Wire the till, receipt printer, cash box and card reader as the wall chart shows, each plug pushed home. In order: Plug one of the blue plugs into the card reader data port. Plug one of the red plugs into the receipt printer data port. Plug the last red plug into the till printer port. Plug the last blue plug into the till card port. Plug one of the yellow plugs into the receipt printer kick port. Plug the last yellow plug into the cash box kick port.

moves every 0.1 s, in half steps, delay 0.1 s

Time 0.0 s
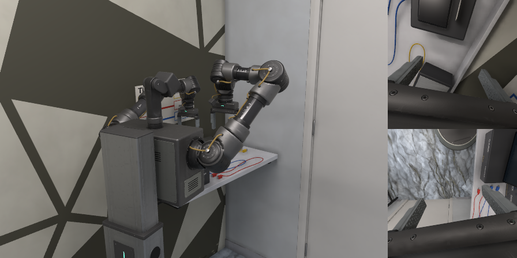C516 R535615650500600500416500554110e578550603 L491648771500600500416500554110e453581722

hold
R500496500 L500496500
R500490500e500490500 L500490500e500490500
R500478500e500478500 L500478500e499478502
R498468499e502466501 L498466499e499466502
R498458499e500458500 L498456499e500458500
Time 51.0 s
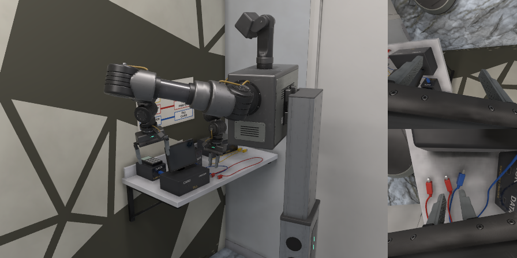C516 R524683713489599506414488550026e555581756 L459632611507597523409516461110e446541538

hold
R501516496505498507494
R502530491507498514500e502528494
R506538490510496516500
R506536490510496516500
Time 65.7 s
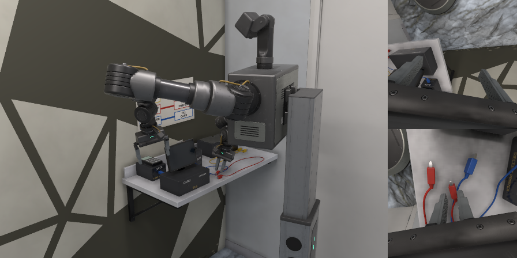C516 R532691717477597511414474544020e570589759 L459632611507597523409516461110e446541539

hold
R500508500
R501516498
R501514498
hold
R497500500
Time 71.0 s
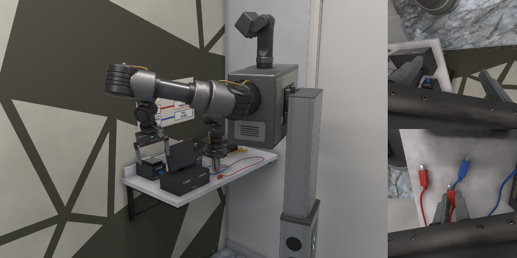C516 R527689721500600500415500553012e560583757 L459632611507597523409516461110e446541539

R459506552500536500500
R468516539500528500500
R481524521500516500500
R492524509502506501514
R500516503502500501512
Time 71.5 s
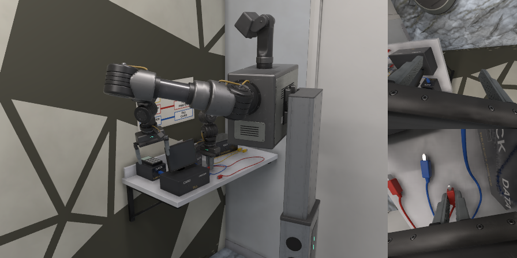C516 R520693729500600500428500569012e559585757 L459632611507597523409516461110e446541539

R503506500
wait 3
R500500500
hold
hold
R501482498503500503500
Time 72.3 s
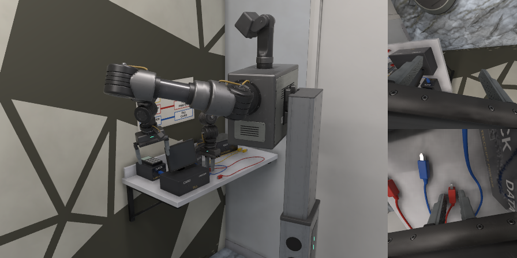C516 R520694729500600500427500569024e560586757 L459632611507597523409516461110e446541539

R504466495505500507500
R508460494512500513500
R512468495518500519500
R512472495521500524500e516490509
R511478494520500523500
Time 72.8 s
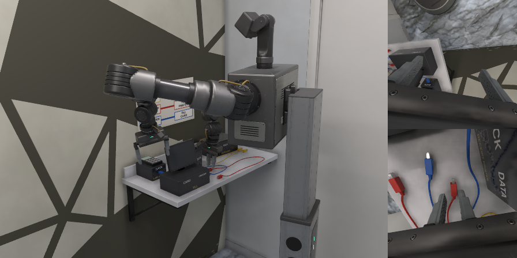C516 R522687728489599510428485568024e564582759 L459632611507597523409516461110e446541539

R507486495514500515500
R501494498
hold
hold
hold
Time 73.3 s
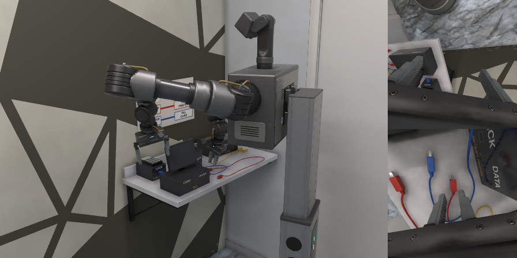C516 R523684728481597518430474566024e564582759 L459632611507597523409516461110e446541539

R497510500500510500496
R493522499500518500500
R491530498500522500500
R491528498500520500500
R494518498500514500500
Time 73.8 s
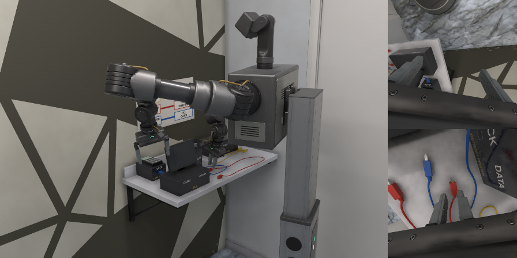C516 R522689728483597520438474574020e560586757 L459632611507597523409516461110e446541539

hold
hold
hold
hold
hold
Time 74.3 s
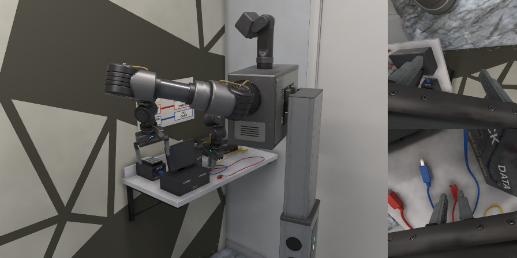C516 R521690727484597521441474577020e560587756 L459632611507597523409516461110e446541539

R500510503
R500520503
R502518504
hold
R499506504
R496504510
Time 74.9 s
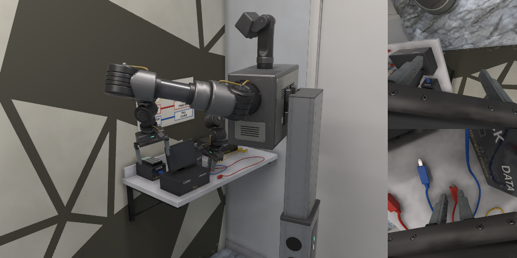C516 R521692728484596521441473577020e560588756 L459632610507597523409516461110e446541539

R495506512
R494508510
R496512507
R499512504498500499500
R502512504
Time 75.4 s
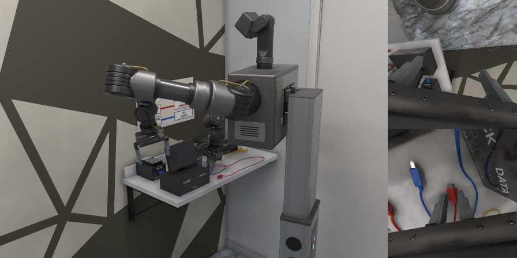C516 R519694730484596521441474577020e560589756 L459632611507597523409516461110e446541539

R499506504497500497497
R499504504488500489500
R499504504479500484500
R497502503482500487500
hold
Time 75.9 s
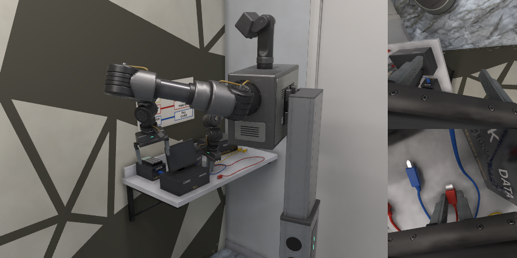C516 R519695731491599511440486579017e561587757 L459632610507597523409516461110e446541538

hold
R501500498500500500483
hold
hold
R502500501
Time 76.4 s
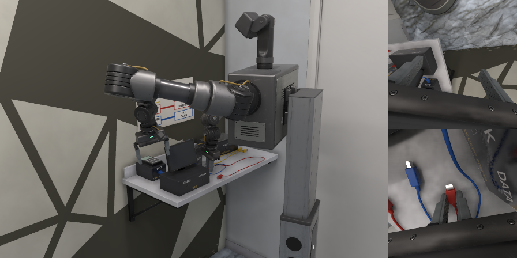C516 R519695731492599509440488579016e561587757 L459632610507597523409516461110e446541539

hold
hold
hold
R501488496499516502500
R502476494496534502500
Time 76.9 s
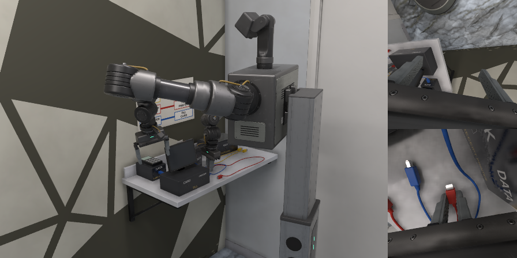C516 R519695731492599509443488581016e561587757 L459632611507597523409516461110e446541539

R500468494493548502500
R500470494492552501500
R496476499493554499500
R492478503494556500500e497486503
R488480508494556500500
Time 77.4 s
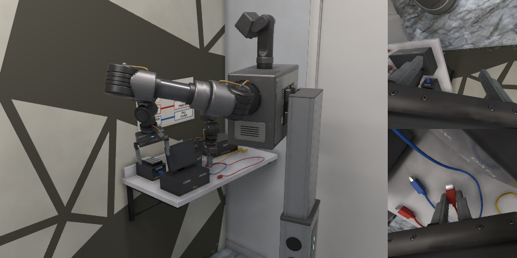C516 R519688730495600506484493599016e562585758 L459632611507597523409516461110e446541539

R486480509493558499500
R486482509493558499500
R486484509496556499500
R485492511496556499500
R482502511496554499500
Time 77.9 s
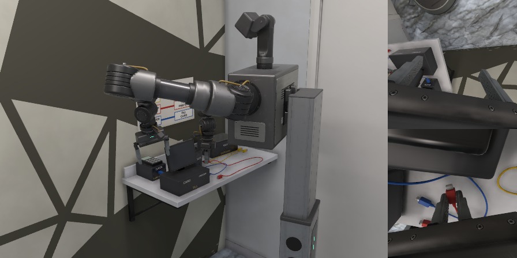C516 R515684733497600503534498594016e562584758 L459632611507597523409516461110e446541538

R485514511496544499500
R488518508498532499500
R492512503498516499500
R497504500
hold
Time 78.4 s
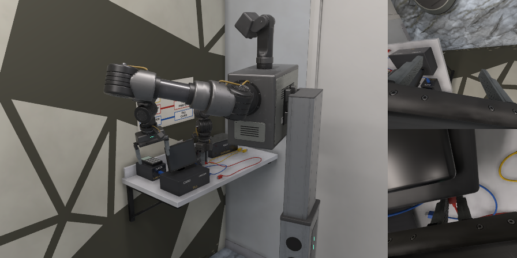C516 R512686735499600501556500583016e560586757 L459632611507597523409516461110e446541538

hold
hold
R493500502
R486500507500502500500
R485500508
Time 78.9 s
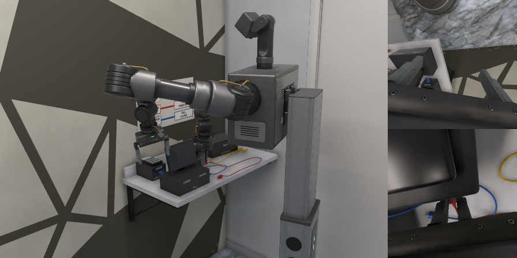C516 R511686735499600501556500583016e559586756 L459632611507597523409516461110e446541538

R489502506
R495502503
R495502503
R496504502
R495504503
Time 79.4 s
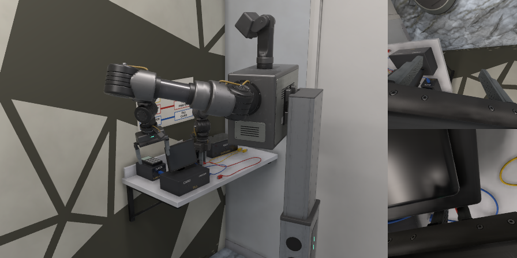C516 R510687736499600501556500583016e558587756 L459632611507597523409516461110e446541539

R493506505
R491506508
hold
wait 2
R491506508
R488506511
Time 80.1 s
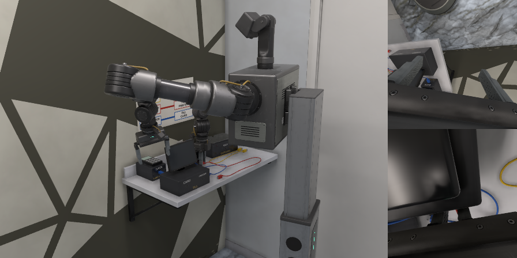C516 R510687736499600501556500583016e558587756 L459632610507597523409516461110e446541539

R484506512
R484506512
R488506511
hold
hold
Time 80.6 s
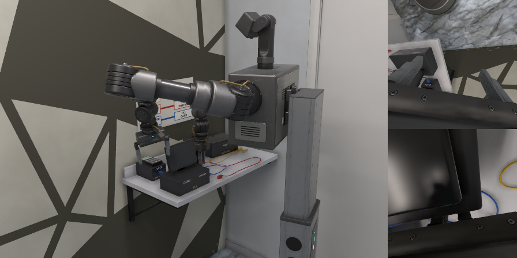C516 R509687737500600500556500583016e557587755 L459632610506597524409515461110e446541539

hold
R495504506
R500502503
R504500498
R505500497
hold
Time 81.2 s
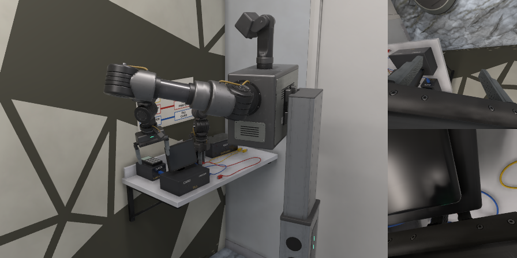C516 R509687737499600501556500583016e558587756 L458632611507597523409516461110e446541538

R505500497
hold
hold
R501498498500500500500
hold
hold
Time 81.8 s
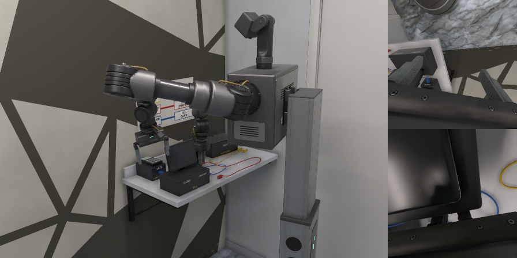C516 R509687737498600501556500583016e558587756 L459632611507597523409516461110e446541538

hold
R503500500500500500515
R503500500500500500510
hold
hold
hold
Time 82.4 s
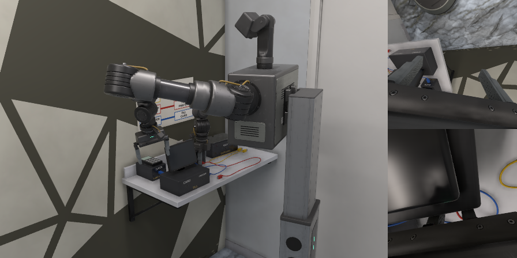C516 R509687737498600501556500583026e559587756 L459632611507597523409516461110e446541539

hold
hold
hold
R498498499
hold
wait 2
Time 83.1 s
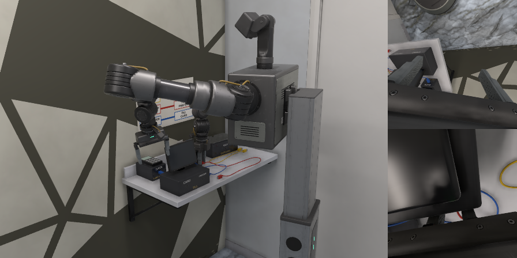C516 R509687737498600501556500583026e558587756 L459632611507597523409516461110e446541539

R505490497
R509474492
R508452494
R507434495
R506414500
R508406497498496499500e507434514
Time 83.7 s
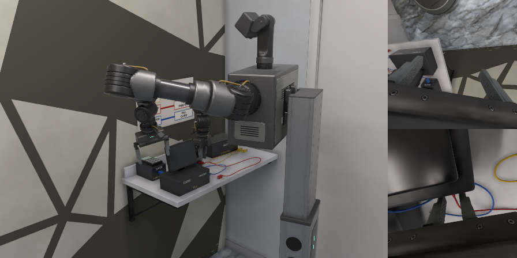C516 R511676735498600502556500583026e561580759 L459632611507597523409516461110e446541539

R516428485502484501500e502434510
R526462470504468501500e505460507
R534496461507454504500
R536514459507448504500
R540526458510444504500
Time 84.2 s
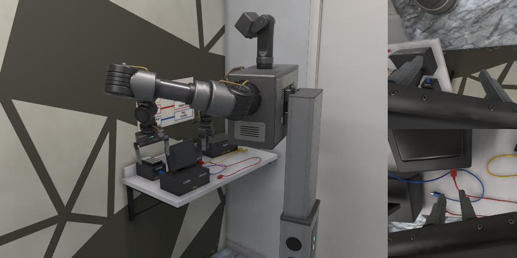C516 R516665729495600504535498594026e563572760 L459632610507597523409516461110e446541539

R538526456510442504500
R535524454510444504500
R533522454511444502500
R534524455511446502500
R534524458513446501500e474526485
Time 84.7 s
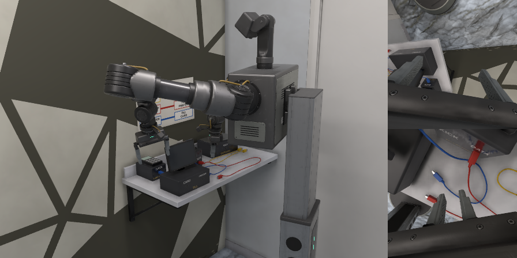C516 R525671718489599510486488598026e559578758 L459632611507597523409516461110e446541539

R534524461513444501500e469524478
R532522461516444500500e453520472
R530524460516446500500e442518463
R529528459514448499500e439526454
R526536462513460498500e453544459
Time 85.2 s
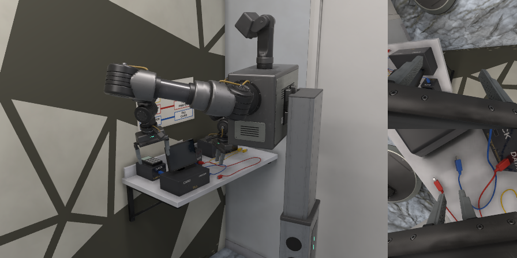C516 R532677708482597516442477578026e547584751 L459632611507597523409516461110e446541539

R522542472507476498500e475548465
R513530485503490500500e492532479
Re500512494
R500500500500500500500
hold
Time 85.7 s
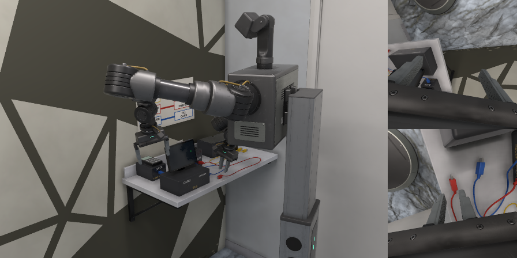C516 R536684703481597518431474567026e544591746 L459632611507597523409516461110e446541539

hold
R494512500500500500494
R492524501
R490532502
R493528502
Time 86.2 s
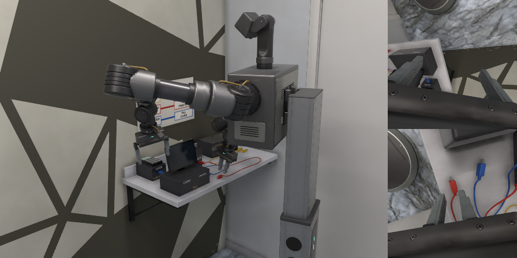C516 R535687703481597518431474567020e546594747 L459632611507597523409516461110e446541538

R496516502
hold
R498500499
hold
hold
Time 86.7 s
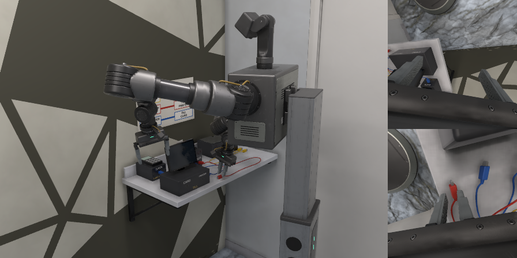C516 R534690703481597518431474567020e547595747 L459632611507597523409516461110e446541538

hold
hold
R500510500
R500520503
R500520503
hold
